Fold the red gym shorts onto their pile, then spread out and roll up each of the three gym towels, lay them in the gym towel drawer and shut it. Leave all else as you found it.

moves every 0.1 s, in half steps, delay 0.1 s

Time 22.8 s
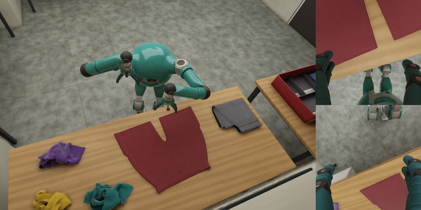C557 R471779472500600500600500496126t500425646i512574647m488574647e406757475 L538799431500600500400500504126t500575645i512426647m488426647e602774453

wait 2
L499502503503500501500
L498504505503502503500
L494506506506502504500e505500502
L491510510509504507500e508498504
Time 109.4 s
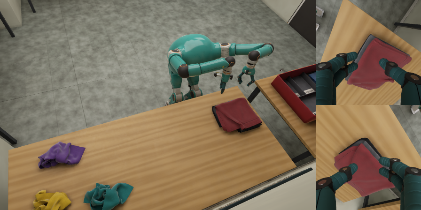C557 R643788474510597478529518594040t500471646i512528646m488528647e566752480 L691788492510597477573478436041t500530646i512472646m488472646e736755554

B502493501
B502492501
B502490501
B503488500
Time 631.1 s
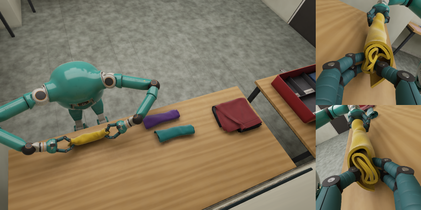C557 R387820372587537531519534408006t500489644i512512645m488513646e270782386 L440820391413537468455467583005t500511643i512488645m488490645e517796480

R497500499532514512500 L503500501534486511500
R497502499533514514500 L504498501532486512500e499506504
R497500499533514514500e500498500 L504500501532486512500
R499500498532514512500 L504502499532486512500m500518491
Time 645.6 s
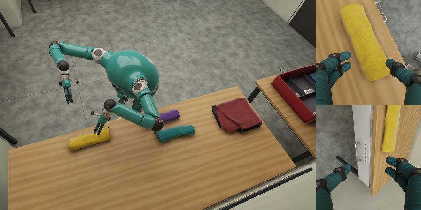C557 R370805445516571431531430435064t500459646i512540647m488540647e328780550 L428804396460590484510522597066t500542645i512459647m488459647e520777391

R468568477500496494500i500498500m500498500
R470568477500496494500t500513498i500490499m500490499
R470568477502498495500t500504499i500496499m500496499
R475566471502500495500t500499500i500499500m500499500
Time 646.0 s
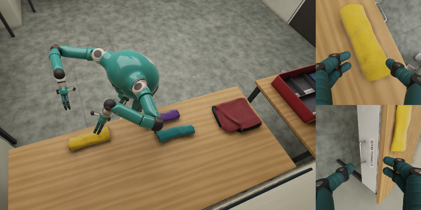C557 R364820440521571432529429435049t500467645i512534647m488534647e327788550 L428804396460590484510522597066t500542645i512459647m488459647e520777391

R478564463501500496500m500504500e499532475
R479564461501500496500e501532468
R481564458501500497500m500502500e502536465
R481564458501500497500i500501500e504538464
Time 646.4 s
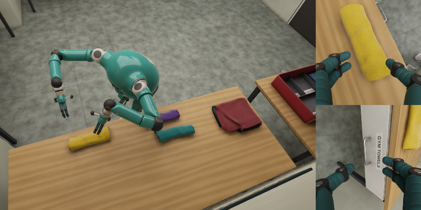C557 R359835432524571433527429435054t500464645i512535647m488535646e327795545 L428804396460590484510522597066t500542645i512459647m488459647e520777391

R482558462501500497500
R489538476501500497500
hold
hold
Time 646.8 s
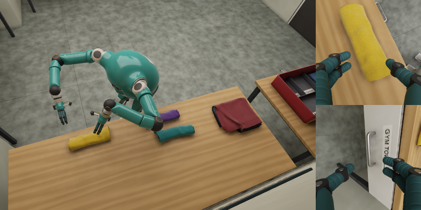C557 R356845425526571434526429434055t500464645i512535647m488536646e328802538 L428804396460590484510522597066t500542645i512459647m488459647e520777391

hold
hold
R504514488497502499500t500504500i500496500m500496500
R508528476495502498500t500512500i500488500m500488500
R508536469495500498500
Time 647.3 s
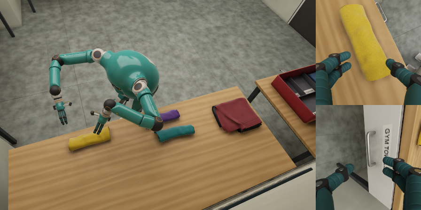C557 R356845424525570433525429435054t500464645i512535647m488535646e328803537 L428804396460590484510522597066t500542645i512459647m488459647e520777391

R508534469495500498500t500504499i500497499m500497499
R510534469493500498500t500513496i500490497m500490497
R510536469493502498500t500503499i500497499m500498499
R508536469495502498500t500513497i500489498m500490499
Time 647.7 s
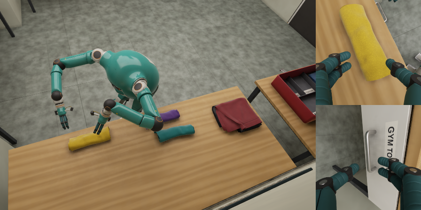C557 R358853417527567430524426438034t500475645i512525646m488526646e330810532 L428804396460590484510522597066t500542645i512459647m488459647e520777391

R509532473495500498500t500496502i500501502m500501502
R505520485496500499500t500504500i500497500m500497500
R502506495t500493502i500505501m500503501
Ri500503501
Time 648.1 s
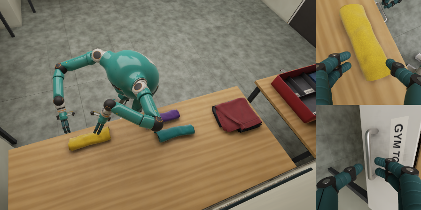C557 R360859412527564428522423440023t500480644i512520646m488521646e332815528 L428804396460590484510522597066t500542645i512459647m488459647e520777391

hold
R500500500t500498501
R501502496
R502506493
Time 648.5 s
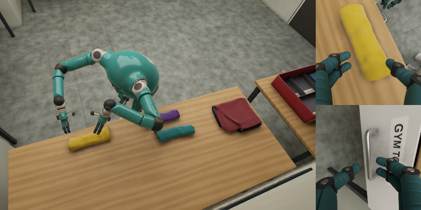C557 R360859412527564428523423440029t500476645i512523647m488522646e332815528 L428804396460590484510522597066t500542645i512459647m488459647e520777391

R504508492
R504508492
R504506492
R502506493
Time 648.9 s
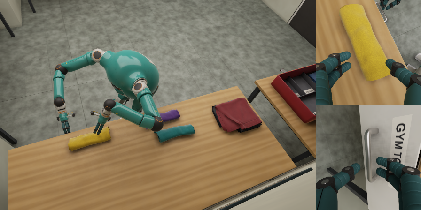C557 R361861410527564428523423440029t500476646i512523647m488522646e333816526 L428804396460590484510522597066t500542645i512459647m488459647e520777391

R502506493
R504508492
R504508492
R503508490
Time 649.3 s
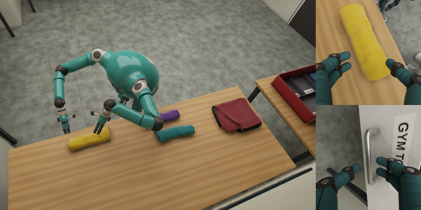C557 R361862409527564428523423440029t500476646i512523647m488522646e334817525 L428804396460590484510522597066t500542645i512459647m488459647e520777391

R503508490
R504506492
R504506492
R504506492e502496489
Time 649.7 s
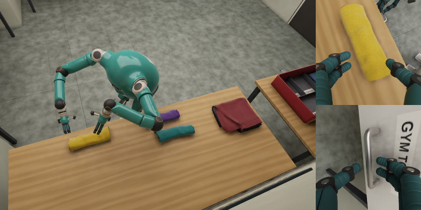C557 R362864407527564428523423440029t500476646i512523647m488522646e335819523 L428804396460590484510522597066t500542645i512459647m488459647e520777391

R504506492
R504506492
hold
hold
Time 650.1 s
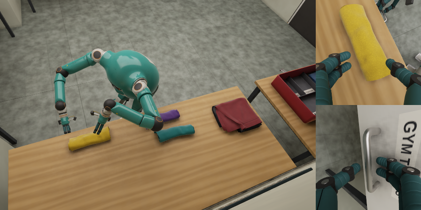C557 R363865405527564428523423440029t500476646i512523647m488522646e335818521 L428804396460590484510522597066t500542645i512459647m488459647e520777391

Rt500501500i500499500
Rt500505500i500494500m500496501
hold
Rt500505500i500494500m500496500
Rt500505500i500494500m500494500
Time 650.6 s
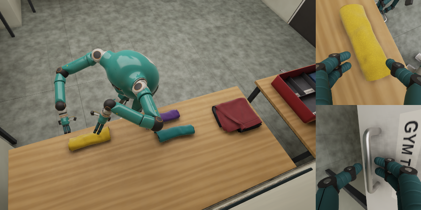C557 R363865405527564428523423440022t500480646i512518647m488520647e335819521 L428804396460590484510522597066t500542645i512459647m488459647e520777391

Rt500505500i500494500m500494500
Rt500505500i500494500
Rt500505500i500494500m500494500
Rt500505500i500494500m500494500
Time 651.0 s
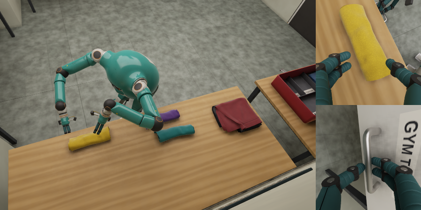C557 R363865405527564428523423440010t500486646i512512647m488514647e335819521 L428804396460590484510522597066t500542645i512459647m488459647e520777391

Rt500505500i500494500m500494500
Rt500505500i500494500m500494500
Rt500501500i500498499m500496499
Rt500511494i500490495m500491495
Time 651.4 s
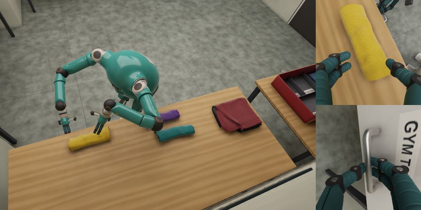C557 R363865405527564428523423440000t500490646i512507648m488508648e335819521 L428804396460590484510522597066t500542645i512459647m488459647e520777391

Rt500521488i500482490m500483491
Rt500527482i500477487m500479488
Rt500524485i500480489
Rt500523486m500485492
hold
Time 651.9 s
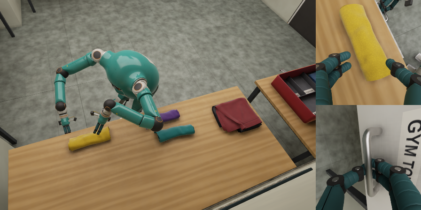C557 R363867405527564428523423440000t500496643i512501644m488502644e336819521 L428804396460590484510522597066t500542645i512459647m488459647e520777391

Rt500522486m500484491
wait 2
R499490503
R498490505
R495490510
R494490513
R495490515
